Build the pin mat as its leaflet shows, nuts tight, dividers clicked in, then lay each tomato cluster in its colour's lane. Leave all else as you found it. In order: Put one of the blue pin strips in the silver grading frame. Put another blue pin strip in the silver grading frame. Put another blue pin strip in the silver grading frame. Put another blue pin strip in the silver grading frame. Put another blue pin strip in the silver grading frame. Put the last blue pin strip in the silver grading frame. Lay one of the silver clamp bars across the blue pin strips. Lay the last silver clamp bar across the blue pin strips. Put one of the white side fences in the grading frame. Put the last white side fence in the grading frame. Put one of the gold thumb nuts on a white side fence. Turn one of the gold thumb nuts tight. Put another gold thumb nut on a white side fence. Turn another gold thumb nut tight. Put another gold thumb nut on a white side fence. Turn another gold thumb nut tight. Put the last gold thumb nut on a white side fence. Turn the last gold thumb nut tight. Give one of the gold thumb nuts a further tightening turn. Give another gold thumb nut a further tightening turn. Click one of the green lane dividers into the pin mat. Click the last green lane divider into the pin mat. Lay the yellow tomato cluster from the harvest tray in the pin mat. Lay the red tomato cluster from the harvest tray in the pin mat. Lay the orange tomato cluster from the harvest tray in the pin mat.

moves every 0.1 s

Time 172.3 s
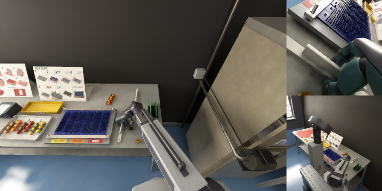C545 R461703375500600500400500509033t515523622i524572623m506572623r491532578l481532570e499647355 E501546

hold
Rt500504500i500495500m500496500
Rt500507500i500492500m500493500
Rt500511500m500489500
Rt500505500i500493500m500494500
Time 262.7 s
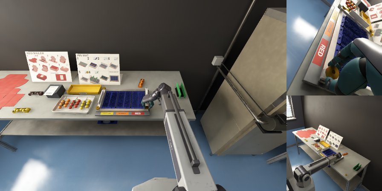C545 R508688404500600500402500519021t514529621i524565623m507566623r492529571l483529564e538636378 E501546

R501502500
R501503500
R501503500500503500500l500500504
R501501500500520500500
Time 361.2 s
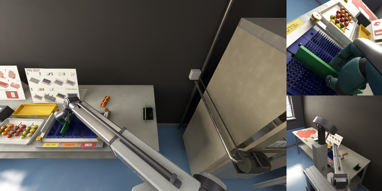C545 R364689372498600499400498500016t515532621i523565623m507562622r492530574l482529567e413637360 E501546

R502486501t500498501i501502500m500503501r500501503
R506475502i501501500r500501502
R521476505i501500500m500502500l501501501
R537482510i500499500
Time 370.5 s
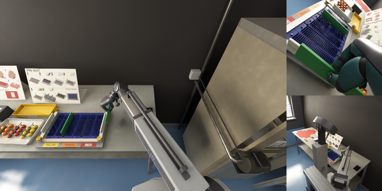C545 R437672384500600500400500501000t515540621i519555621m507554622r493529571l484529564e480622366 E501546

R451499487
R451499487
R452500487
R452500487
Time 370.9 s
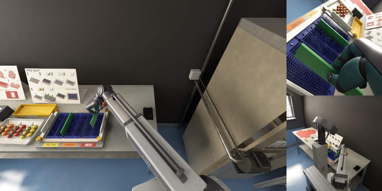C545 R415672378500600500400500501000t515540621i519555621m507554622r493529571l484529564e461622362 E501546

R452500487
R455502488
R461506489
R475513494
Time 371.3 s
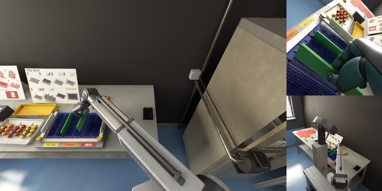C545 R396674373500600500400500501000t515540621i519555621m507554622r493529571l484529564e443623358 E501546

R490520498
R498522500
R501519501
R501511501
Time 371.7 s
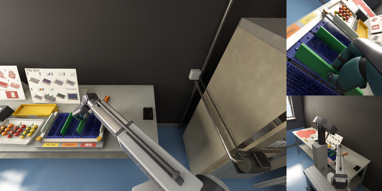C545 R395683372500600500400500501000t515540621i519555621m507554622r493529571l484529564e441630358 E501546

R501503501
hold
hold
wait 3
R501500501499498501500
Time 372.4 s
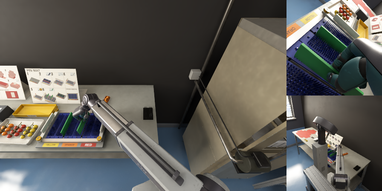C545 R394683372499600500400499501000t515540621i519555621m507554622r493529571l484529564e441631358 E501546

R502501500499496502500
R502502500500496501500
R501501501500496501500
hold
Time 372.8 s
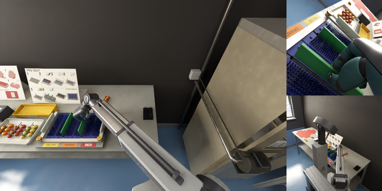C545 R395684372498600500400498495000t515540621i519555621m507554622r493529571l484529564e441632360 E501546

R501500501
hold
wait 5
R501499500501500500500
R501501500
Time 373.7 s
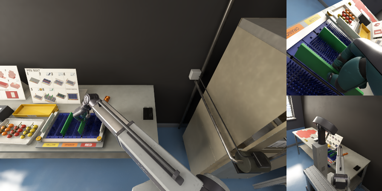C545 R395684372498600500400498495000t515540621i519555621m507554622r493529571l484529564e441632359 E501546

R501504501
R501506501
R501505501
R501504501
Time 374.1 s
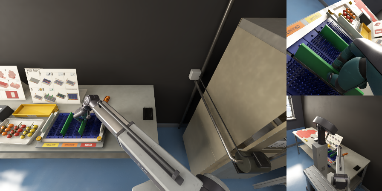C545 R395686372498600500400498495000t515540621i519555621m507554622r493529571l484529564e441634359 E501546

R501504501
R501504501
R501504500
R501503500
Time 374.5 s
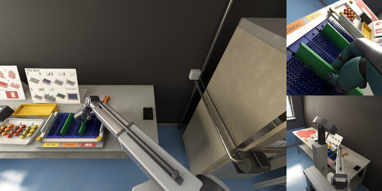C545 R395688372498600500400498495000t515540621i519555621m507554622r493529571l484529564e441636359 E501546

R501502501
R501503501
R501503501
hold
hold
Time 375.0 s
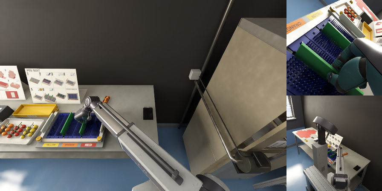C545 R395689372497600500400497495000t515540621i519555621m507554622r493529571l484529564e441637360 E501546

R501503501
R501506501
R501507501
R501509501
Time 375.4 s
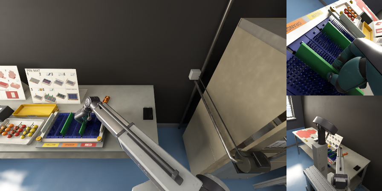C545 R394690372497600501400497495000t515540621i519555621m507554622r493529571l484529564e441638360 E501546

R501509501
R501510501
R501511501
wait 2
R501510501
R501506501
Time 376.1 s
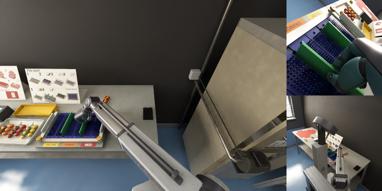C545 R394690373497600501400497495000t515540621i519555621m506554622r493529571l484529564e440638360 E501546

R501502501
R501498501
R501495501
R501495500
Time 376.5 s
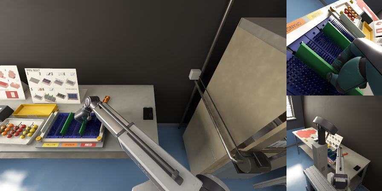C545 R395689372498600500400498495000t515540621i519555621m507554622r493529571l484529564e441637359 E501546

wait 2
R501496501t502517492i500491497m499491496r500500498l500500502
R501497501t499500500i500499500m500499500r501500500l501500500
R501498501t500499500i500501500m500501500r499500500l501500500
R501499501r499500500l501500500
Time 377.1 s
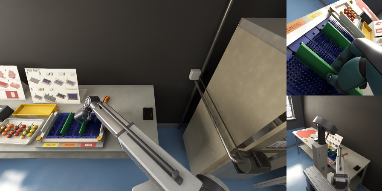C545 R395689372497600500400497495003t515537622i519556621m507555623r493529571l483528565e441637359 E501546

Rt500500499i500501500m500501499r499500500
Rt500500499i500501500
Rt500496500i499508501m500504500l500501500
R501500500t500494500i501510501m500506500r500501503l500502503
Rt500495501i502508501r499502505
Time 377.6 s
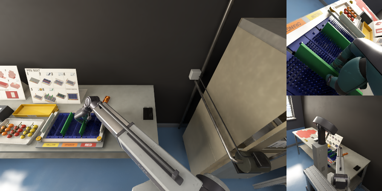C545 R395689372497600500400498495012t515534621i519562622m507560623r492529572l482529565e441637359 E501546

R501498501t500498501i503503501l501501502
R501487501t500497500i503504500m500504500r499501503l500502503
R505476501500501500500t500494500i502507500m500507500r500501502l500502503
R519475501500503500500t500491500i501510500m500510500l500502503
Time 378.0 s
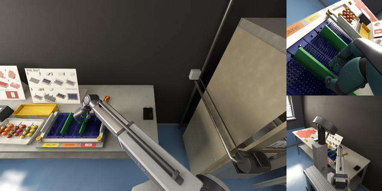C545 R395684372498600501400498495023t515529622i523569624m507566623r491531577l482531569e442632359 E501546

R533481501500506499500t500489500i501512499m500511500
R535490501499506498500t500488500i501512499m500511500
R528497501499505498500t500488500i500511499m500511500l500501501
R515500502t500488500i500511499m500511500
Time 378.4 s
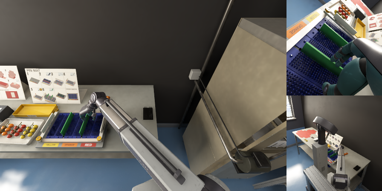C545 R408679372499600500400499504050t515516622i524583623m507579623r492531578l482532570e453628356 E501546

R505500501t500490500i500509499m500510500
R501500501500500500500i500505500
R501500501i500501500
Ri500498500
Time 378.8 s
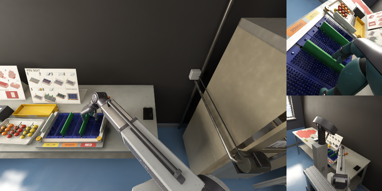C545 R409679372499600500400499504069t515506622i524591622m507589623r492531578l482532570e455628356 E501546

B500503500
Ri500499500 B499509500
B499516500
B498523500
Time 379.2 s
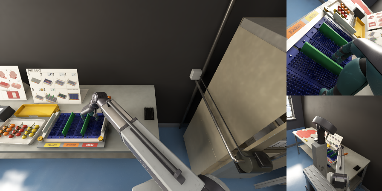C545 R409679372499600500400499504068t515506622i524589622m507589623r492531578l482532570e454628356 E501546

B498529500
B497534500
B497540501
B497545501
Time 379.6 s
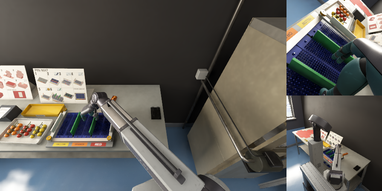C545 R409679372499600500400499504068t515506622i524589622m507589623r492531578l482532570e454628356 E501546

B496549500
B496552500
B496554500
B495556500
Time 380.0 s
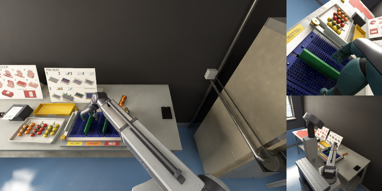C545 R409679372499600500400499504068t515506622i524589622m507589623r492531578l482532570e451628356 E501546

B495558501
B496559501
B496558500
B495556500
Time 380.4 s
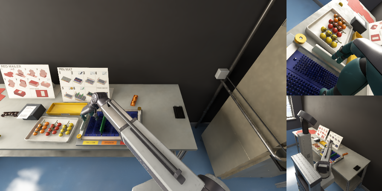C545 R410679372500600500400500504068t515506622i524589622m507589623r492531578l482532570e455628356 E501546

B495554501
B496551501
B497548500
B497544500
